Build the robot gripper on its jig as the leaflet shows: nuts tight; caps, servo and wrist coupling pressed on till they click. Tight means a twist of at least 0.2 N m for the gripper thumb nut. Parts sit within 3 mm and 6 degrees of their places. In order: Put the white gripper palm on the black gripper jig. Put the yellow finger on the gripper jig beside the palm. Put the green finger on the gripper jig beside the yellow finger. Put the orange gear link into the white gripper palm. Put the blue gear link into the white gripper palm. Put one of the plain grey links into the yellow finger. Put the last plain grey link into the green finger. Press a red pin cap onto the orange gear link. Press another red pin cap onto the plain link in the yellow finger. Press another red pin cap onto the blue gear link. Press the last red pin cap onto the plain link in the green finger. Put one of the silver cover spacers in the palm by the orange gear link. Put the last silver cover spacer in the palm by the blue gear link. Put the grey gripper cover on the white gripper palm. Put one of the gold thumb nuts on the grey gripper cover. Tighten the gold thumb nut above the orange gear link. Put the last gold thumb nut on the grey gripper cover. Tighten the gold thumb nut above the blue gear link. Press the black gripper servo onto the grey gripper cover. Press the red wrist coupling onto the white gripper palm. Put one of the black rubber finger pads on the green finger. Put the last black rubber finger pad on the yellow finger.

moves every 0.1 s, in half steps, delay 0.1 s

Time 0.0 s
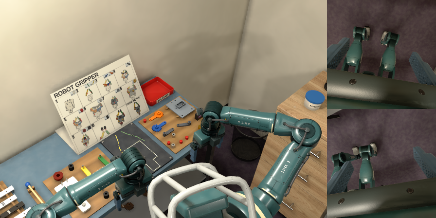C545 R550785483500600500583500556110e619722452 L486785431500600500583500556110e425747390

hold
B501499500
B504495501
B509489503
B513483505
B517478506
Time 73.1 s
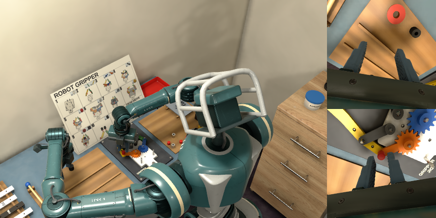C545 R469832522500600500598500482023e537767552 L415818483500600500530500595052e429764409

hold
hold
hold
hold
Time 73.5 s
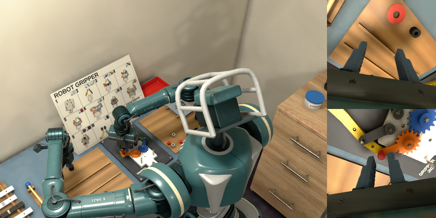C545 R469832522500600500598500482019e538767552 L415818483500600500530500595052e429764409

hold
hold
R500502500
R500510500
R500518500
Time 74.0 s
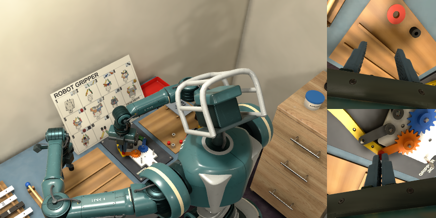C545 R469832522500600500598500482004e538767552 L415818483500600500530500595052e429764409

R500524500
R499524501
R500526503
hold
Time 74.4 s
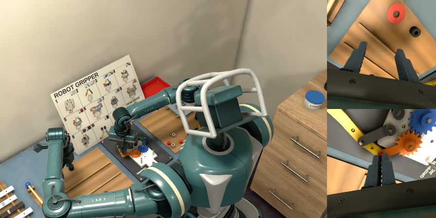C545 R469834522499600500598501482004e538768552 L415818483500600500530500595052e429763409

hold
hold
R499514501
R500498500
R503480503
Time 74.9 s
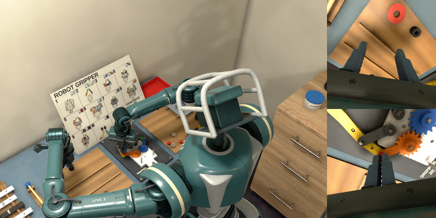C545 R469834522500600500598500482004e537768552 L415818483500600500530500595052e429764409

R513462505500500500504
R545456513
R576462522500500500507
R595478531
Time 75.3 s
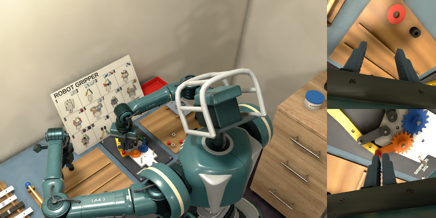C545 R473828523500600500598500482005e541765555 L415818483500600500530500595052e429764409

R605494533500500500504
R608500533
R609498532500500497504
R609500532
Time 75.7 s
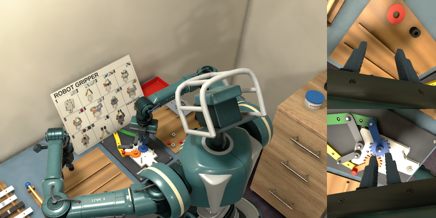C545 R494825530499600500598501482015e559762567 L415818483500600500530500595052e429764409

R611502533499500499505
R611504533
R607508532501500499503
R598524529e605500503
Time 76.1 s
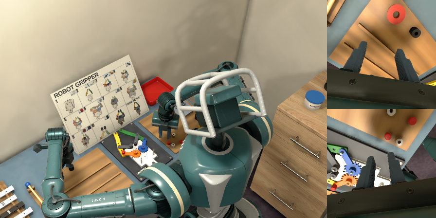C545 R517825537499600500598501482024e582762573 L415818483500600500530500595052e429764409

R584542525
R552550517499500499500
R521548508
R501530501
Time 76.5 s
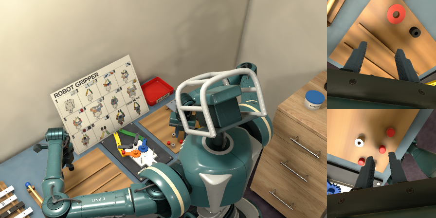C545 R533832542500600500598500482027e601764573 L415818483500600500530500595052e429763409

hold
R500500500
hold
R500502500
R499508501
